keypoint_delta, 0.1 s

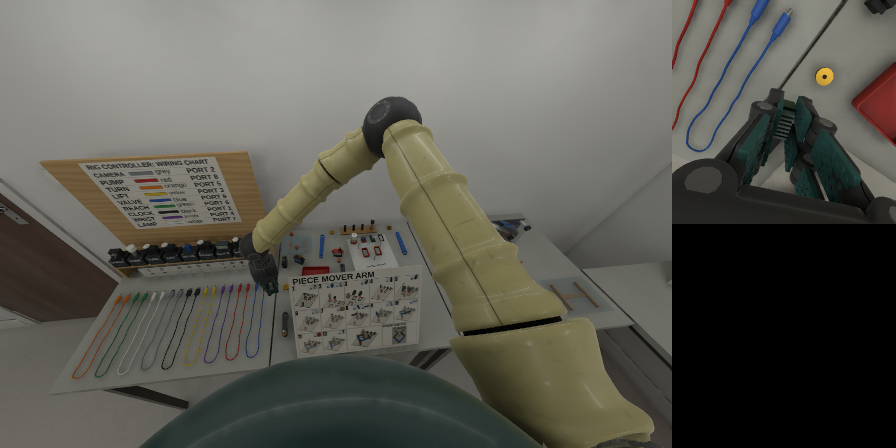R -238 743 418, 0 100 0, 90 0 43, 13. Base. Head -5 45. Camera 857, 0 71 71, 100 0 0

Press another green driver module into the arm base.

R526499538512501507489501495 B500500500
